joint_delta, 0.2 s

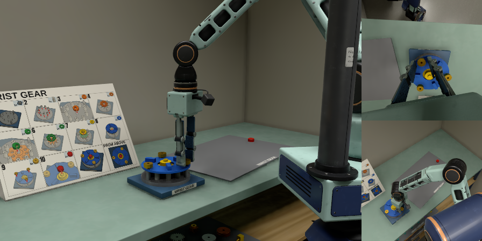R joints -18 33 45 114 -33 46 -150, 285 358 91, 0 0 -100, -80 61 0, 37. Torso joints 380. Base. Camera -691 492 386, 97 -12 -19, -12 -99 0

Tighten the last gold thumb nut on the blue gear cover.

R524516531499478512391500 B500500500
